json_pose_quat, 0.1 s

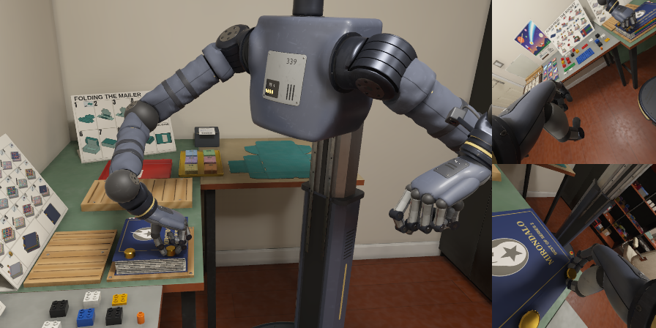R 379 -106 71, 0 0 -100, -97 22 0, 18, tips 14 31 124, 24 64 125, 6 63 125, -10 41 63, -21 40 58. L 230 435 303, 0 0 -100, -88 48 0, 22, tips 16 -21 107, 17 -73 108, 6 -44 74, -10 -40 66, -21 -39 60. Base. Camera 823 685 631, -61 -71 -35, -76 65 2
{"right": {"position": [0.379, -0.106, 0.071], "rotation": [0.001, 0.623, -0.782, -0.001], "gripper": 0.018, "thumb": [0.014, 0.031, 0.124], "index": [0.024, 0.064, 0.125], "middle": [0.006, 0.063, 0.125], "ring": [-0.010, 0.041, 0.063], "little": [-0.021, 0.040, 0.058]}, "left": {"position": [0.230, 0.435, 0.303], "rotation": [0.000, 0.512, -0.859, 0.001], "gripper": 0.022, "thumb": [0.016, -0.021, 0.107], "index": [0.017, -0.073, 0.108], "middle": [0.006, -0.044, 0.074], "ring": [-0.010, -0.040, 0.066], "little": [-0.021, -0.039, 0.060]}, "base": [0.000, 0.000, 0.000]}

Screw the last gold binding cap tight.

{"right": {"position": [0.378, -0.107, 0.071], "rotation": [0.001, 0.444, -0.896, -0.001], "gripper": 0.002, "thumb": [0.017, 0.045, 0.120], "index": [0.023, 0.058, 0.123], "middle": [0.006, 0.056, 0.122], "ring": [-0.010, 0.041, 0.061], "little": [-0.021, 0.041, 0.056]}, "left": {"rotation": [0.000, 0.512, -0.859, 0.000], "ring": [-0.010, -0.040, 0.065]}}
